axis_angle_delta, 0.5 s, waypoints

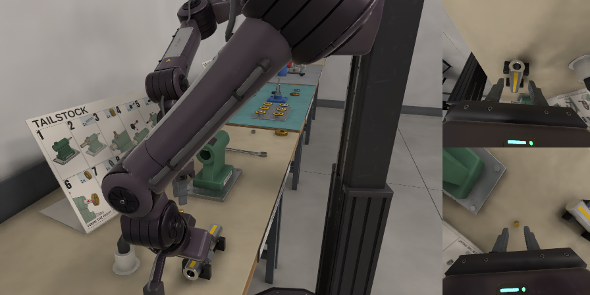R 367 101 60, 0 0 -100, -49 87 0, 33. L 301 310 62, -17 -62 -76, 96 -27 0, 53. Base. Camera 212 817 494, 6 -92 -38, -100 -7 0

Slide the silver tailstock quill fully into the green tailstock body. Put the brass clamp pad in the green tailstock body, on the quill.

right position: -0.1 0.0 -3.9; rotation: 0.02 -0.69 0.73 0.6
left position: -1.0 -3.0 -3.6; rotation: -0.09 -0.61 0.79 0.6
base: 0.0 0.0 0.0
